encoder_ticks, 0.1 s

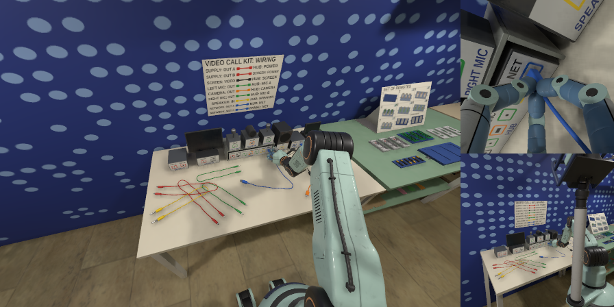R joints 26 59 87 -38 -44 -157, 688 -245 43, 91 1 -41, -41 3 -91, 2, tips 0 -10 147, 8 4 142, -9 4 141. Torso joints 277. Base. Head -14 44. Camera 48 190 731, 70 -17 -69, -24 -97 0
2345,2723,3038,1614,1542,260,2,0,-10,147,8,4,142,-9,4,141,277,0,0,2048,1889,2548

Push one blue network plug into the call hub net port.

2342,2730,3023,1613,1543,264,0,0,-9,147,0,0,139,0,1,139,277,0,0,2048,1889,2548
